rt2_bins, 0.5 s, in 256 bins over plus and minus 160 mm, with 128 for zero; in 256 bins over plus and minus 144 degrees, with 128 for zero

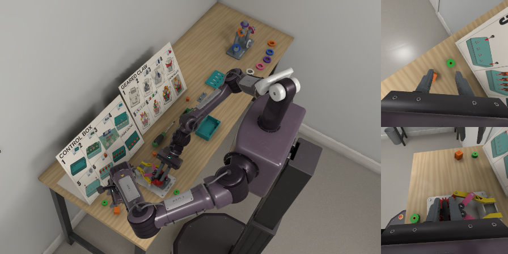R 395 69 79, 8 71 -70, 99 -10 1, 19. L 518 276 81, 27 12 -96, 73 -67 12, 47. Base. Camera 35 914 1674, 18 -58 -79, -88 -45 13

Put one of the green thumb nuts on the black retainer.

0 134 89 156 128 128 116 212 157 128 100 122 140 149 145 128 128 128
